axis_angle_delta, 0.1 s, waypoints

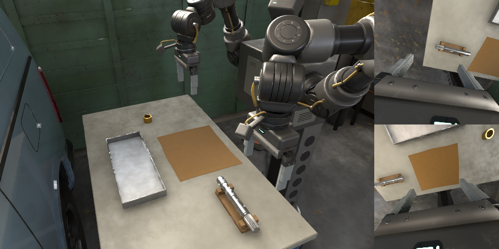R 459 -2 305, 0 0 -100, 0 -100 0, 110. L 457 443 283, 0 0 -100, 0 -100 0, 110. Base. Camera 786 785 690, -32 -77 -55, -92 39 -1

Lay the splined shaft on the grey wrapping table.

right position: -0.3 -0.4 0.1; rotation: 0.70 -0.71 -0.04 0.3
left position: -0.2 -0.4 0.2; rotation: 0.86 -0.50 -0.04 0.3
